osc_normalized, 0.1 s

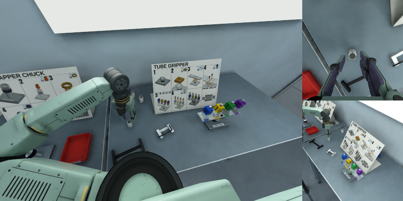R 543 41 80, 0 0 -100, -33 -94 0, 42. Base. Head -12 48. Camera 233 -17 540, 65 -14 -74, -21 -98 0

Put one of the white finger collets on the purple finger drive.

[0.001, 0.002, -0.031, 0.000, 0.000, 0.000, 0.31, 0.000, 0.000, 0.000, 0.000, 0.000]
